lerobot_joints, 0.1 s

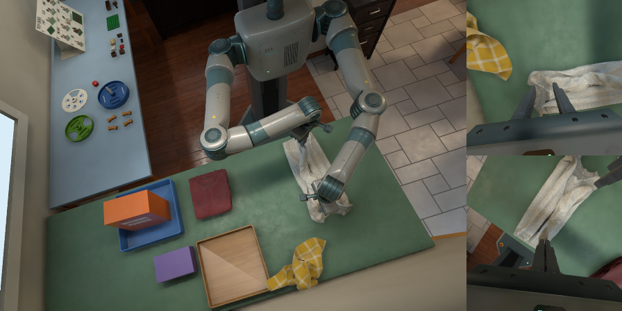R joints 96 21 -90 119 96 -89 67, 474 -27 197, 0 0 -100, 51 -86 0, 2. L joints 86 -2 -88 50 85 -89 -37, 737 -51 114, 0 0 -100, -100 -2 0, 44. Torso joints 680. Base. Camera 898 -292 1244, -40 -4 -91, 27 95 -16
{"right_j1.pos": 96.2, "right_j2.pos": 21.3, "right_j3.pos": -90.0, "right_j4.pos": 118.8, "right_j5.pos": 95.6, "right_j6.pos": -89.0, "right_j7.pos": 66.7, "right_grip.pos": 1, "left_j1.pos": 85.7, "left_j2.pos": -1.9, "left_j3.pos": -87.6, "left_j4.pos": 49.5, "left_j5.pos": 85.0, "left_j6.pos": -88.9, "left_j7.pos": -37.3, "left_grip.pos": 35, "t1.pos": 680.0, "forward.pos": 0.0, "left.pos": 0.0, "turn_left.pos": 0.0}

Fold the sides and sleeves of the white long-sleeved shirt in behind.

{"right_j1.pos": 96.7, "right_j2.pos": 21.0, "right_j3.pos": -89.8, "right_j4.pos": 117.7, "right_j5.pos": 96.5, "right_j6.pos": -89.6, "right_j7.pos": 55.5, "right_grip.pos": 0, "left_j1.pos": 85.6, "left_j2.pos": -1.9, "left_j3.pos": -87.7, "left_j4.pos": 49.5, "left_j5.pos": 84.9, "left_j6.pos": -88.8, "left_j7.pos": -37.3, "left_grip.pos": 35, "t1.pos": 681.0, "forward.pos": -0.2, "left.pos": 0.0, "turn_left.pos": 0.0}
